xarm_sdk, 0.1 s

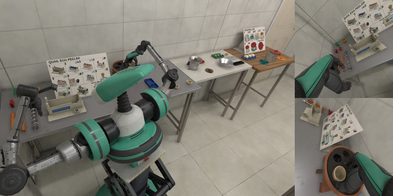R 577 -433 165, 0 0 -100, 74 67 0, 42, tips 15 9 124, 16 89 125, 6 44 74, -10 41 64, -22 40 58. L 401 315 236, 0 0 -100, -100 10 0, 30, tips 15 -16 124, 15 -77 126, 7 -44 74, -10 -40 66, -21 -39 59. Base. Camera -434 423 920, 53 -57 -63, -68 -73 9
right.set_servo_cartesian([577.4, -432.6, 165.4, 180.0, 0.1, 132.0])
right.set_gripper_position(372)
right.move_thumb(14.9, 9.1, 124.4)
right.move_index(15.5, 88.7, 125.4)
right.move_middle(6.4, 43.7, 74.0)
right.move_ring(-10.3, 41.0, 64.5)
right.move_little(-22.0, 39.7, 57.9)
left.set_servo_cartesian([400.9, 315.4, 236.1, 179.9, -0.2, -95.5])
left.set_gripper_position(262)
left.move_thumb(15.2, -16.0, 124.3)
left.move_index(15.3, -77.3, 125.6)
left.move_middle(6.5, -43.9, 74.0)
left.move_ring(-10.2, -40.4, 65.9)
left.move_little(-21.1, -39.1, 59.4)
base.move(0.0, 0.0, 0.0)

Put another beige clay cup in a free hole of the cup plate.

right.set_servo_cartesian([560.2, -454.7, 175.0, 180.0, 0.1, 128.5])
right.set_gripper_position(355)
right.move_thumb(14.7, 9.3, 124.4)
right.move_index(15.5, 84.4, 125.4)
right.move_middle(6.4, 43.0, 73.7)
right.move_ring(-10.4, 40.6, 64.6)
right.move_little(-21.0, 39.7, 58.9)
left.set_servo_cartesian([400.4, 315.2, 236.3, 179.9, -0.2, -95.5])
left.set_gripper_position(265)
left.move_thumb(15.2, -16.1, 124.3)
left.move_middle(6.6, -43.9, 74.1)
left.move_ring(-10.3, -39.9, 65.6)
left.move_little(-21.6, -39.2, 59.2)
